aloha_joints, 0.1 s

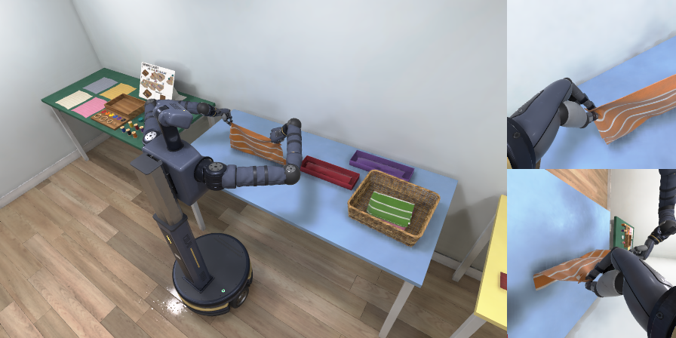R joints 80 53 -73 88 119 -73 -112, 575 -198 216, 52 28 -81, -63 77 -14, 0, tips 11 40 125, 17 51 126, 6 45 63, -11 43 56, -22 42 51. L joints 99 57 -98 120 51 -58 83, 562 163 225, 18 -25 -95, -98 -4 -17, 0, tips 13 -40 125, 17 -51 126, 7 -45 63, -10 -43 56, -22 -42 51. Torso joints 679. Base. Camera -529 -1050 1336, 52 51 -69, 63 -77 -10
[1.723, 0.988, -1.718, 2.096, 0.891, -1.012, 1.452, 0.00, 0.013, -0.040, 0.125, 0.017, -0.051, 0.126, 0.007, -0.045, 0.063, -0.010, -0.043, 0.056, -0.022, -0.042, 0.051, 1.402, 0.922, -1.266, 1.534, 2.070, -1.283, -1.955, 0.00, 0.011, 0.040, 0.125, 0.017, 0.051, 0.126, 0.006, 0.045, 0.063, -0.011, 0.043, 0.056, -0.022, 0.042, 0.051, 0.679, 0.000, 0.000, 0.000]

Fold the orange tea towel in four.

[1.713, 0.995, -1.720, 2.113, 0.874, -1.016, 1.465, 0.00, 0.016, -0.054, 0.120, 0.018, -0.039, 0.121, 0.007, -0.045, 0.063, -0.011, -0.043, 0.056, -0.022, -0.042, 0.051, 1.390, 0.934, -1.266, 1.557, 2.067, -1.271, -1.952, 0.00, 0.016, 0.053, 0.121, 0.019, 0.039, 0.121, 0.006, 0.045, 0.063, -0.011, 0.044, 0.055, -0.021, 0.041, 0.051, 0.679, 0.000, 0.000, 0.000]
